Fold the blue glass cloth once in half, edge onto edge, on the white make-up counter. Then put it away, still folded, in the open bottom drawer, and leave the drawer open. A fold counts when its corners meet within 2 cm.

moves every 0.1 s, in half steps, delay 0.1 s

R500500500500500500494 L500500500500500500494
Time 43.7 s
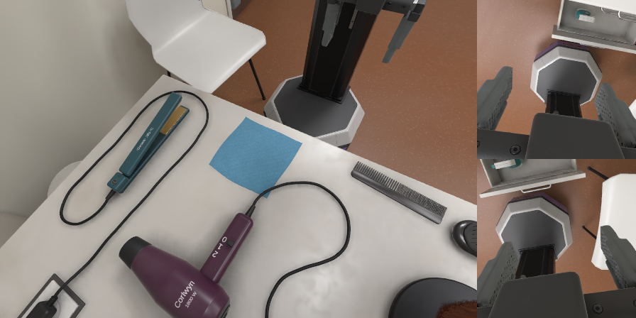C563 R478582400500600500415500553094e451492471 L543575338500600500415500553094e611475359

R500502489500494500500 L496504496500506500500
R502506473499486499491 L489510486499514501490
R501514452497474500500 L480518474500526503500
R501520432496464499490 L472526463499538504490
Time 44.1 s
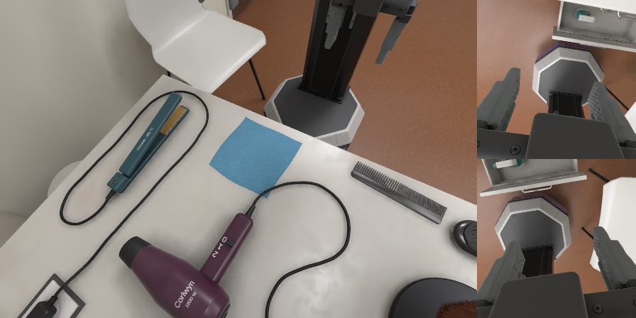C563 R478583398500600500413500549079e451492469 L542576337500600500418500557078e610476359

R499522417496458499500 L468532456500546506500
R501522409496454499490e494526422 L467534454499548504491
R501524409494452500500 L467534454499548504500
R501524409493452499491 L465532456499550504491
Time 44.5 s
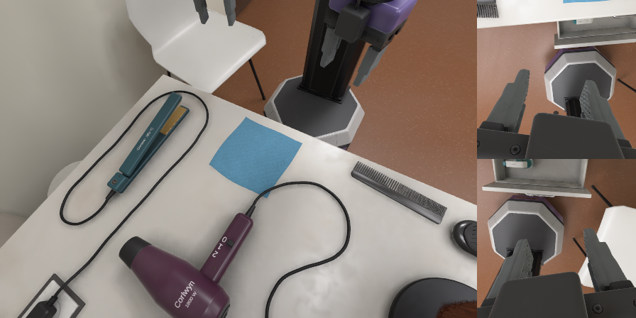C563 R478586384501600498404501527059e450494457 L537581330497600500435498576059e608482352

R501524409493452499500 L464532454500550506500
R501524409493452499492 L464534454500550506493
R502526408493452499500e504544429 L464536454499548507500e485558462
R502528408493452499495e506548432 L464536457497548506494e483558463
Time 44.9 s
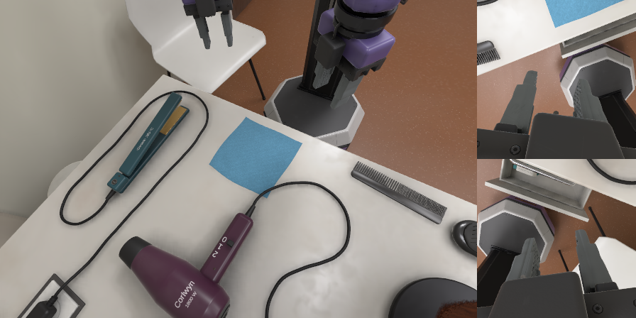C563 R478591369503600496400503499042e450499445 L530587322495600501460497591043e604491345

R504528410493452499500e509552432 L464536460497550506500
R504528412494452500496e513552434 L462538461497550506496
R507530412494452500500 L462540464499550507500
R507532412494452500500 L462540464497550506500
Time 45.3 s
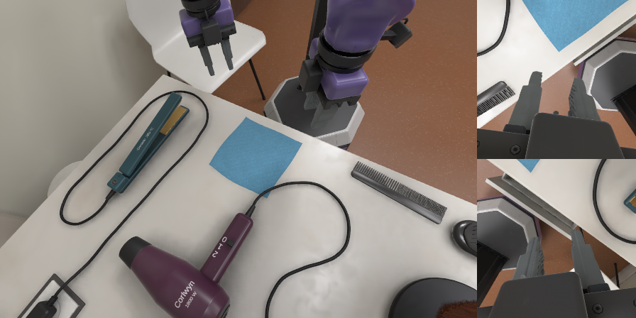C563 R479595354505600494404503471033e452508433 L524593316492600502487497599033e601501339

R509536412493452499500 L461542466499550504500
R509536412493452499500 L459542467499548504500
R511538414493452499500 L459544470500548506500
R511538414493452499500 L459544473499548507500
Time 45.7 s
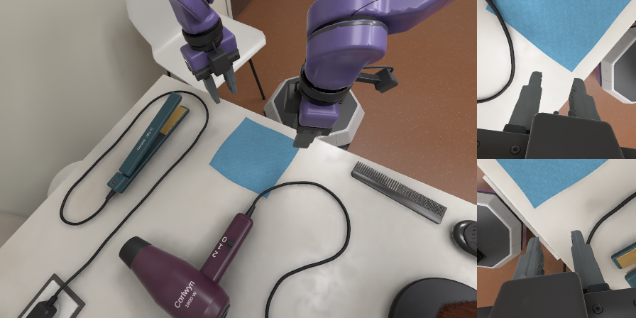C563 R480601340508599493416503446033e456517421 L518600310491599504516497599033e595511336

R512540418493452499500 L461544471499550507500
R512538418492452500500 L461544474497548506500
R511534428493458501500 L465540476499542504500
R509528441494466500500 L471532481499534504500
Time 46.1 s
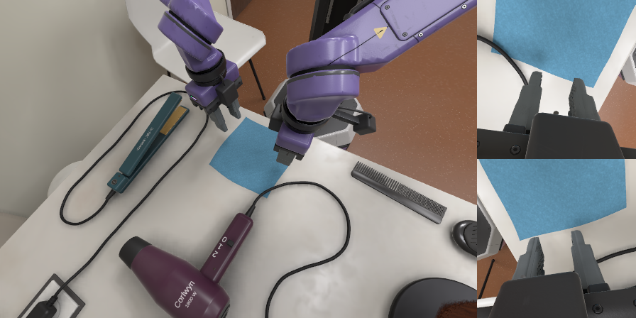C563 R482608326511599493434502425033e465528411 L511607305489599507544498590033e589522336

R506518460496478501500 L480522488499524504500
R502510479497488500500
hold
hold
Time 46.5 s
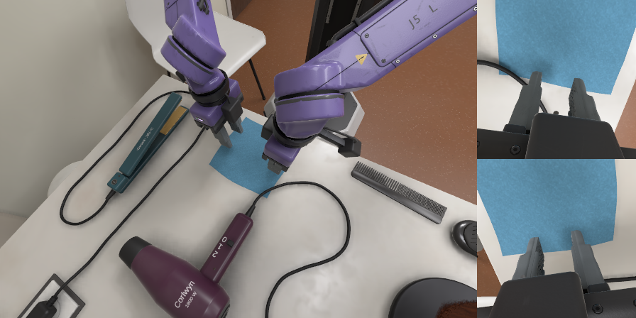C563 R483611319512599493444501417033e474536405 L508611303488599508556500583033e584529337

hold
R500500500
R500504500 L500504500
R500524506500498500500 L500524506
R498544510 L500544511500498500500
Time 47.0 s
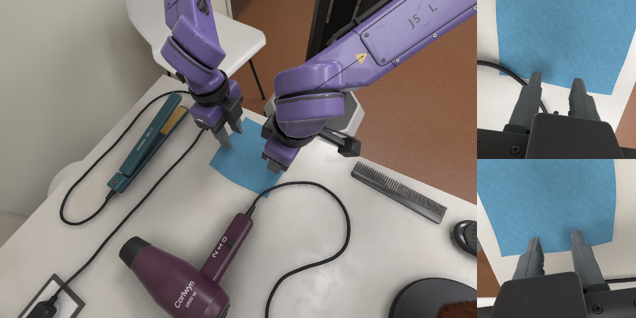C563 R483611319512599492444500417033e474536405 L508611303488599508555500583033e584529337

R498554510 L498552513
R499548507500498500492e501530501 L499546507500498500493
R497528503 L499530504
R499514504500500500493 L497514503500500500488
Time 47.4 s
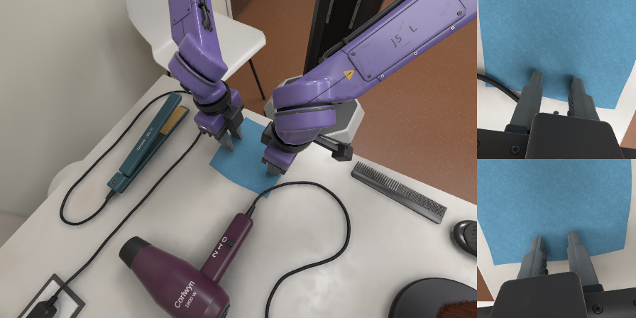C563 R483620320512599493446500416025e474540405 L508619304488599508554500584026e582533337

R497506503
R496506501500500500492 L497508503500500500492
R496506501 L497508503
R494506503501500501497 L497508503500500500496
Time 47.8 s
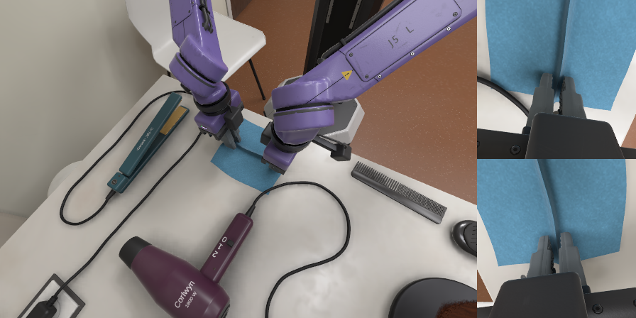C563 R483620321512599492446500416011e474541405 L507619305488599507554500584012e582533338

hold
R494506503501500501495 L496508501501500499495
L496508501
R494506503
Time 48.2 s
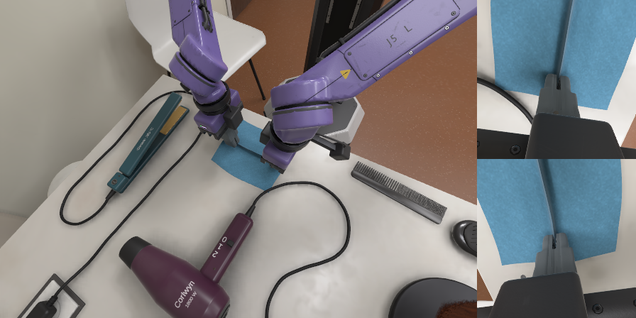C563 R482620321511599492445500416002e473540405 L507619305488599507554500584002e582533338

L497508503
hold
hold
hold
R497486500499500501500 L499488501499500501500e514492494
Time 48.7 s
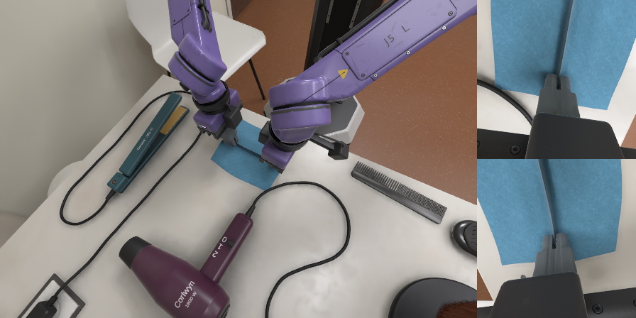C563 R482620322511599492446500416002e473540406 L507619305489599507554500584002e581533338

R496466499494500503500 L497468500496500504500
R497444497491500506500 L499446499493500507500
R500430500491500506500 L499430499490500507500
R500426500490500507500 L501426499489500508500
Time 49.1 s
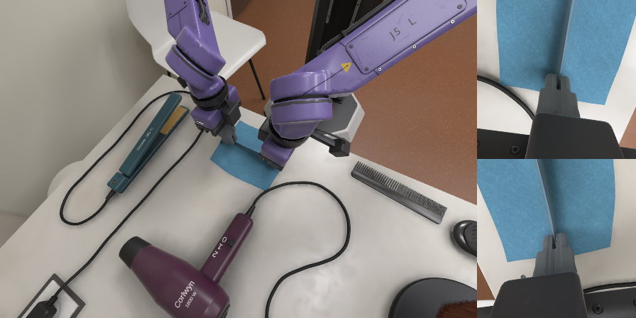C563 R481616321510599490445497416002e470536407 L506616305487599505554503584002e584530337

R499428499487500507500e473452521 L500428497487500507500
R497436497487500507500 L499436496487500507500
R497444497487500507500 L497444497487500507500
R499462499491500506500 L499462499
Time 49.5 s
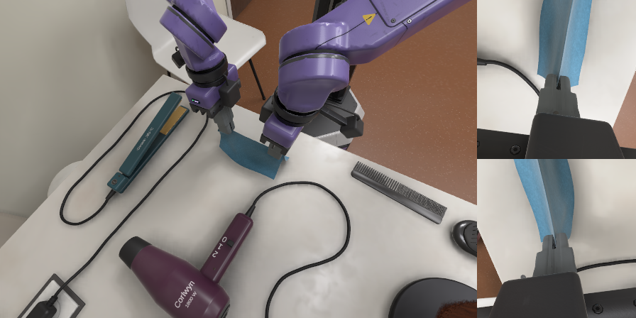C563 R481604321506598483446489417002e466528410 L506604305482598498554511583002e589521336

R499480499
L500494500
R499500499
hold
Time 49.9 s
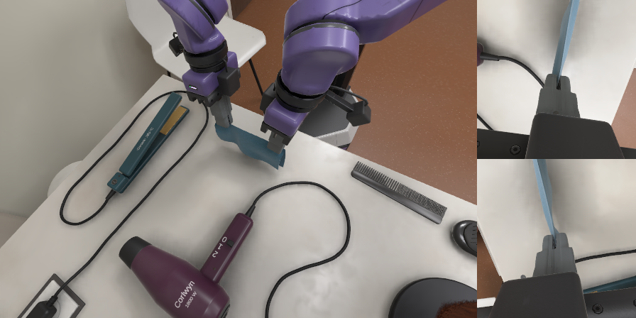C563 R481599321504598480446485417002e464524412 L506599305480598495554516583002e591517336

hold
hold
hold
hold
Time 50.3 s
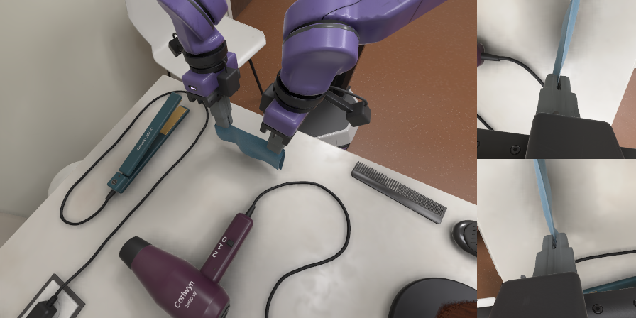C563 R481599321503598480446485417002e464524412 L506599305480598495554516583002e591517336

hold
hold
hold
R501512504494500506500 L503514503493500504500
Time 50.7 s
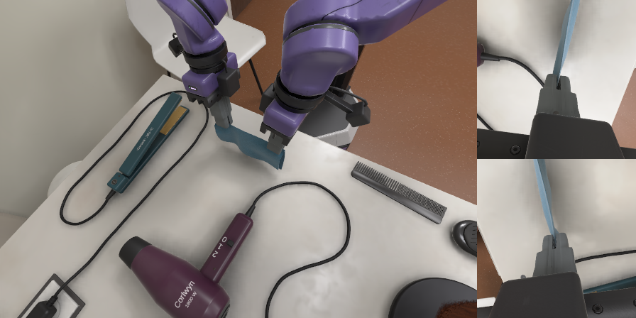C563 R481599321504598480446485417002e464524412 L506599305480598495554516583002e591517336

R504526510487500510500 L506526509486500508500
R508538517481500513500 L510538516481500513500e523488495
R512542521479500512500e477490522 L512542521480500514500e523484497
R515542527477500514500e480488520 L517544526479500515500e517480500
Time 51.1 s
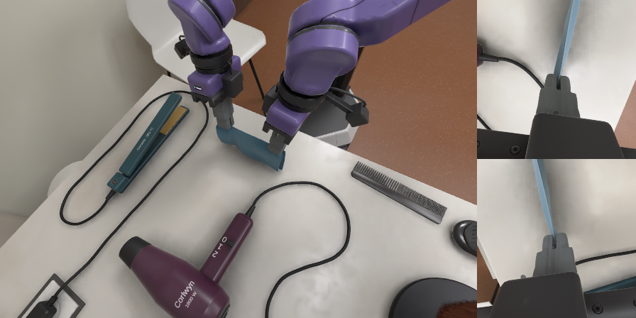C563 R482602322499597474447478418002e463523413 L507602306477597489553522582002e592515336

R518542530477500514500 L519542528477500514500e507470507
R519540531477500514500 L519540531477500514500
R521540533480500514500 L521538533477500514500
R521536536480500514500 L522536534479500512500
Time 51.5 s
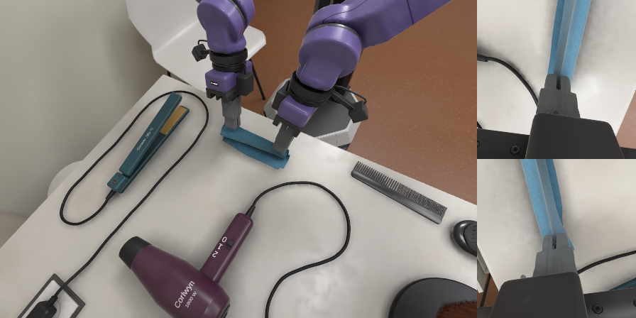C563 R484610326492592462449463422002e460521416 L509610310469592477550537578002e594511336

R522534537480500514500 L525534537481502513500
R522530534481500513500 L524530536483502511500
R519524531483500511500 L521524530483500511500
R514516520 L513514519
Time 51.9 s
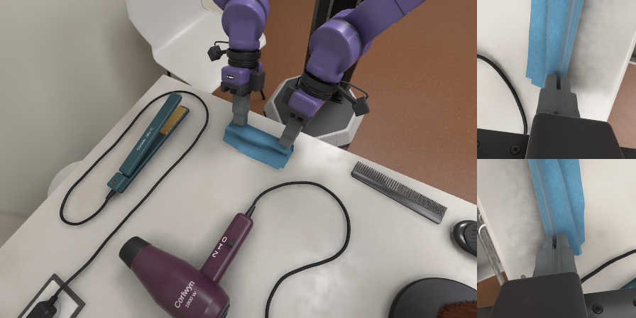C563 R489616333484585450453449428002e460519416 L514616317461586466547550572002e593509338

L506506509
L500500503497500503500
hold
L500500500
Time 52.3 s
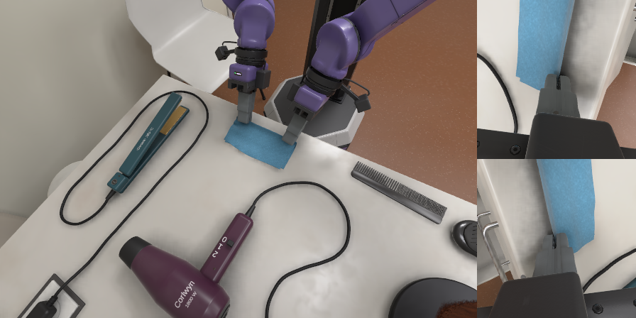C563 R490617335482583447454446430002e460520417 L515617319459583462546554570002e594510337

hold
hold
R500496500500500500513 L500496500500500500513
R500492503 L500492500
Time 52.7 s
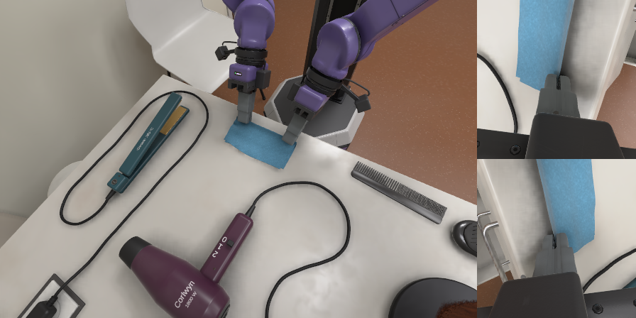C563 R490617335482583448454446430002e460520417 L515617319459583462545555570002e595510337

R500490503 L501488501
R501486504 L503486503
R504474510500502500500e494484511 L511472509
R507460516500506497506e493476515 L521458513501498499503
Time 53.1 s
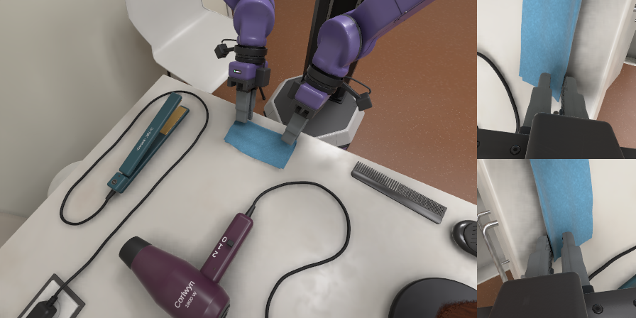C563 R490616335482583448454446430015e460518417 L515616319459583462545555570015e596508337

R506458511504518493500e498476510 L545444515510494496500
R503466506506530489500 L571440512517490492500
R501476496507540485500 L599450510526484489500e573428526
R502482490509544483505 L617462508531480489500
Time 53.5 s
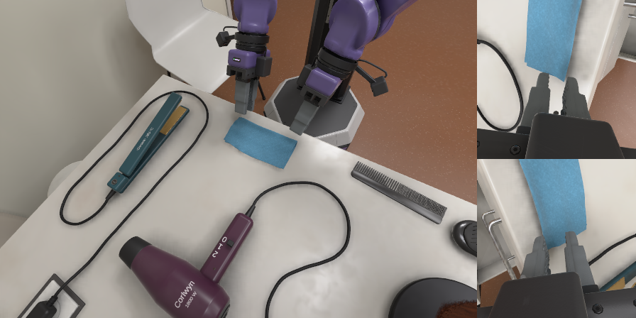C563 R491609337480585451444449434021e460514418 L523607321462586465544550575018e604497341

R500488489509546483500 L629480511534478489500
R500490489509546483503 L633490516535478488500
R500490489509546483500 L633498518534478486500e614498511
R499492487509546483500 L628500520534480486500
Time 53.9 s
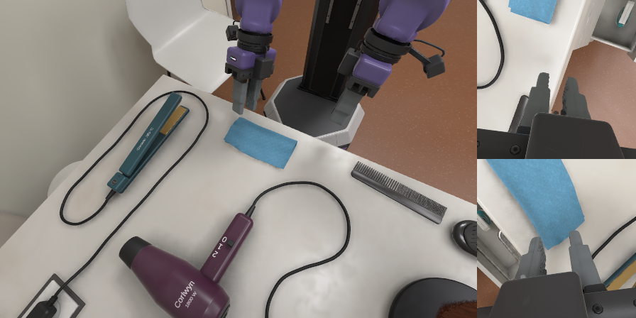C563 R491607335477589460426458448029e463513416 L541603322470592476538535586018e616492343

R499494487509546483500e517508483 L609502520530482488500
R500496486507546482505e514512483 L585502515524486490500
R499496487507546482500e514514483 L551502509
R497496486507546482503 L524502505
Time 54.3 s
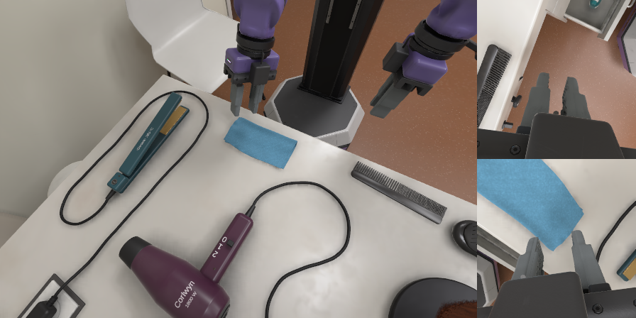C563 R491606333477593471411468468034e466514413 L560603325478597490530517594018e634494345

R497498489509546483500
R499500487509546483500 L503502500501500499500
R499500487509546483500
R499502484507546482505
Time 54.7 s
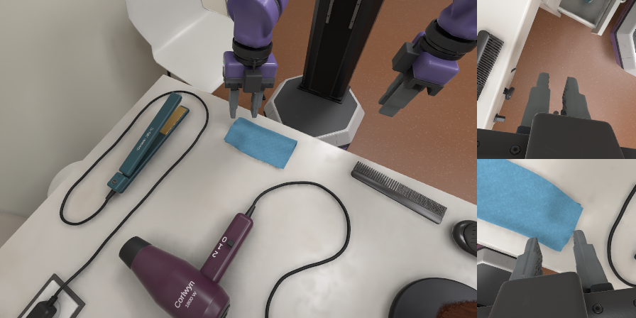C563 R490606331480596481403479492037e469516410 L563603325479598492529514595018e637495346

R499502484507546482500e513526485
R497504486507546482503
R499506487509546483500
R499506487509546483500
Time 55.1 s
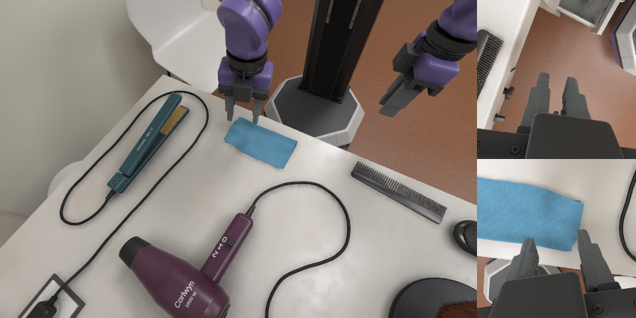C563 R490606328487599490402489518045e472520407 L564603325479598492529514595018e637495346

R499506487509544483500
R499506487507542482504
R497506489506536486500
R499504490503530489500
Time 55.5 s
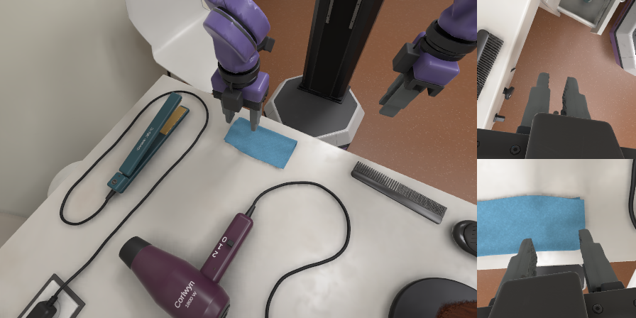C563 R490607326495600498410497543049e475524405 L564603325479598492529514595018e637495345

R499502496503518494500
hold
hold
hold
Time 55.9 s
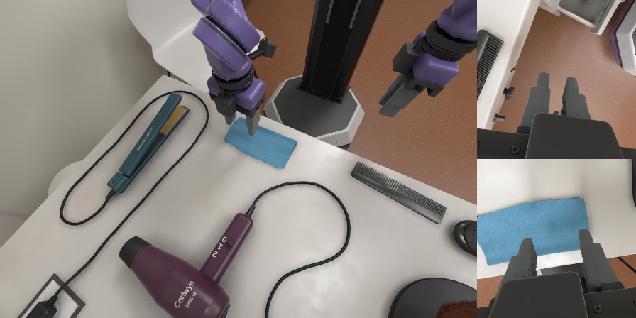C563 R489608325500600500416500555049e477526404 L564603325479598492529514595018e637495345

R501518501
R504538501
R506556503e504534496
R507560504e504536496
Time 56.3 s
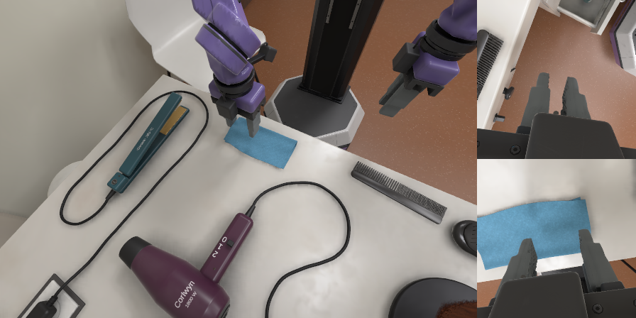C563 R490611325500600500416500554049e477527403 L564603325479598492529514595018e637495345

R506554503e503536497
R503542503e506526497
R501524501
hold
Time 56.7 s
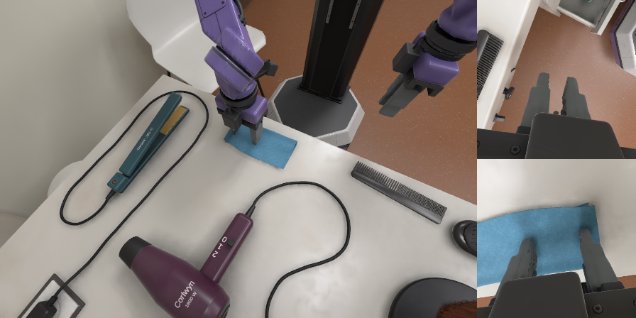C563 R491620326500600500416500554049e478533402 L564603325479598492529514595018e637495346

R500506500500500500492
hold
R501506501499500499492
hold
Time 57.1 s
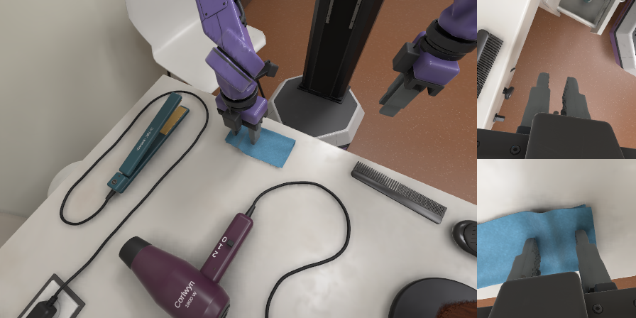C563 R491620326499600500416499554041e478534402 L564603326479598492529514595018e637495346

hold
R501506501501500499500
hold
R501506501501500499493
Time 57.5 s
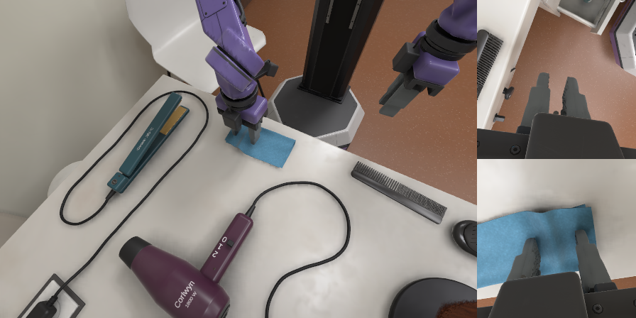C563 R491620326500600500416500554041e478533403 L564603326479598492529514595018e637495346

hold
R503506503
hold
R503506503500500500492
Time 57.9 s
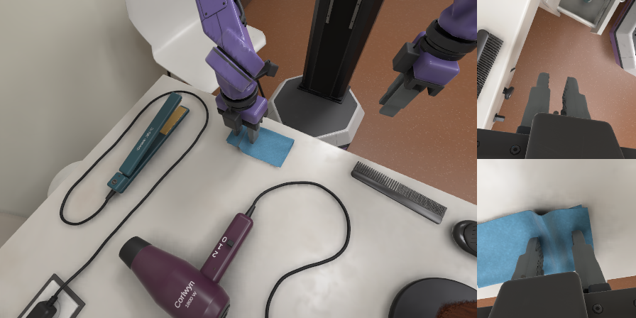C563 R491620326500600500416500554034e478533402 L564603326479598492529514595018e637495346

hold
hold
hold
R503506503500500497493
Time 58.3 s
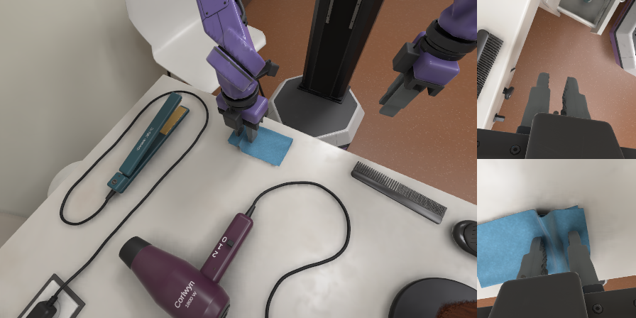C563 R491620326499600500416499555027e478533402 L564603326479598492529514595018e637495346

hold
hold
R501506504
R501506504500500500493
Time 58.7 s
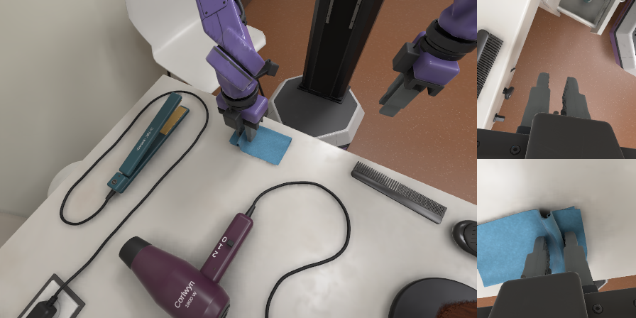C563 R491620326500600500416500555020e478533403 L564603326479598492529514595018e637495346

hold
hold
R501508501501500499500
R501508501501500499495
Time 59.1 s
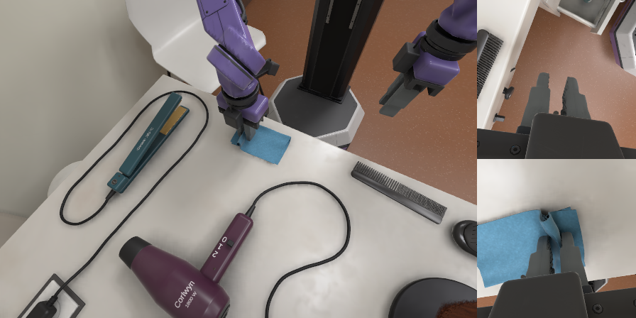C563 R491620326500600499416500555013e477532403 L564603326479598492529514595018e637495346

R503508503
hold
R501508504
R503508506
hold
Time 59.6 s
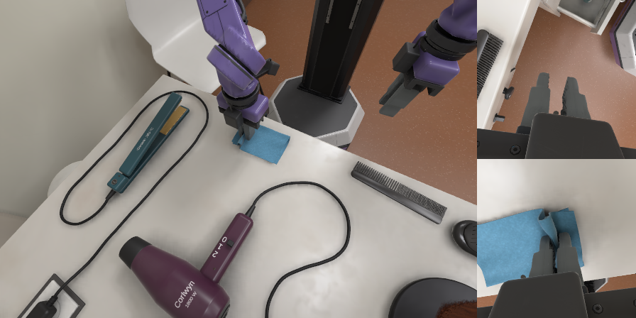C563 R491620327500600500416500555008e477532403 L564603326479598492529514595018e637495346

hold
hold
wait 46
R500506500501500499504
R499504499501500499517
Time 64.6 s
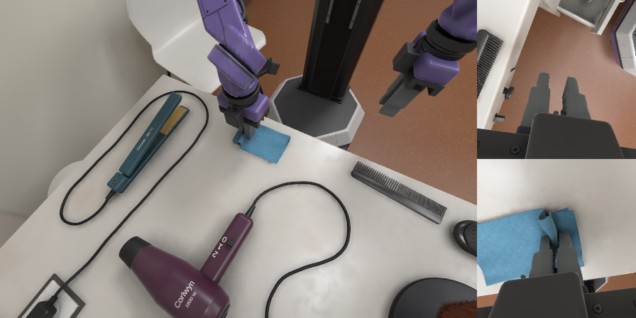C563 R491620327500600500416500555008e477532403 L564603326479598492529514595018e637495346

R497504497
R496504496500500500512
hold
R496504496500500500512
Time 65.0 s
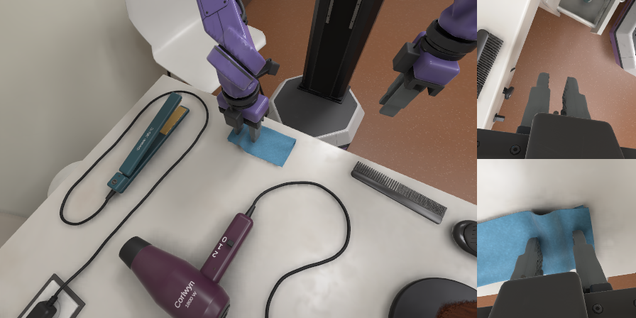C563 R491620326500600500416500555037e478533403 L564603326479598492529514595018e637495346

R496504496
R496502496
hold
R499498499
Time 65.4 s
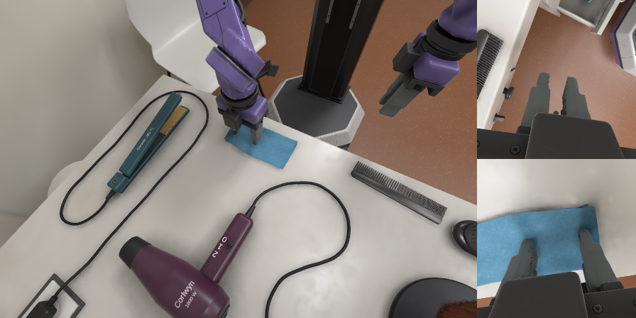C563 R491620326500600500416500555049e478533402 L564603325479598492529514595018e637495346

R500488500
R500478500
R503478497
R507488496
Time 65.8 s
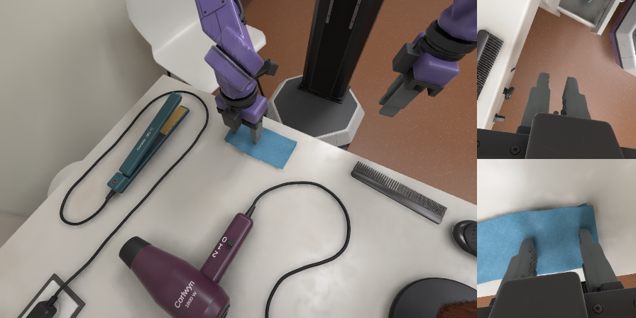C563 R491619326500600500416500555049e478532403 L564603325479598492529513595018e637495346

R506504497
R504516499
R500522500
R500522500
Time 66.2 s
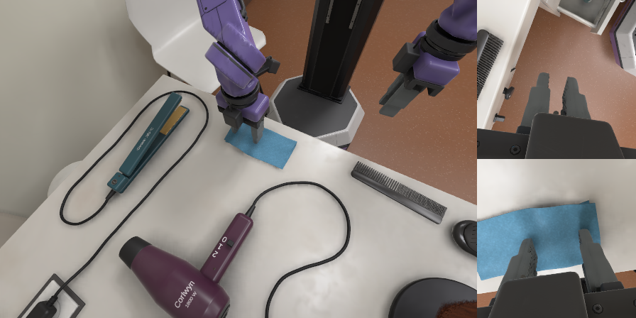C563 R491618325500600500416500555049e479532402 L564603325479598492529513595018e637495346

hold
R500508500
L500500500
R500506500500500500492
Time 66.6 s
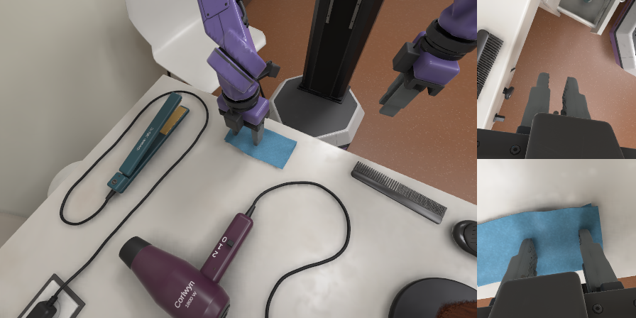C563 R491620325500600500416500555049e479533402 L564603326479598492529514595018e637495346

hold
R501506501
hold
hold
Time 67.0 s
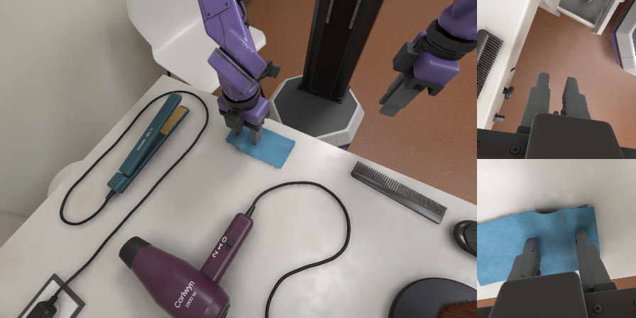C563 R491620325499600500416500555041e479533402 L564603326479598492529514595018e637495346

hold
R500506503501500499493
hold
R501506504
hold
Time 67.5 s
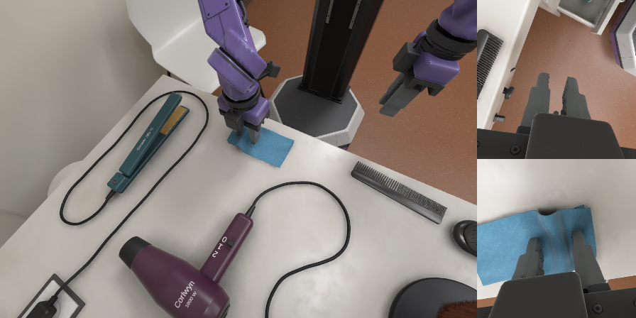C563 R492620325500600500416500555034e479533402 L564603326479598492529514595018e637495346

R501506501499500499493
R501506501
R500506503
hold
